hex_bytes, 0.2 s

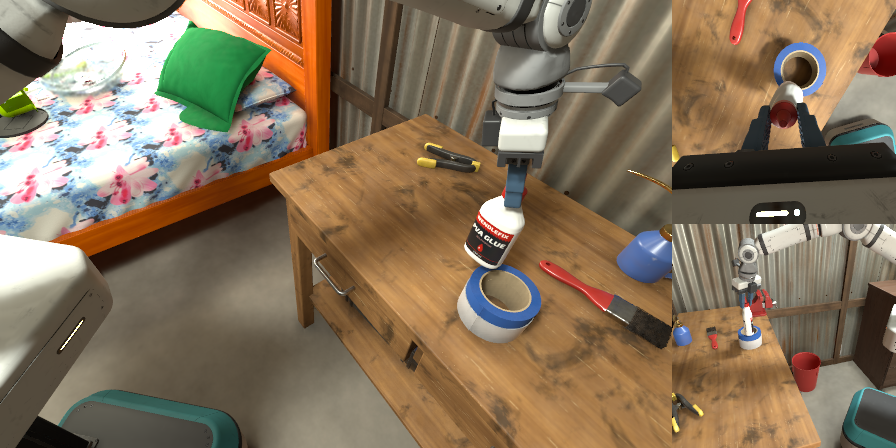R 258 312 374, 24 97 -10, -39 0 -92, 29. Camera 556, 2 72 69, 100 -3 0

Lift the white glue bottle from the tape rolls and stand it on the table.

6356BC799800800800FFF
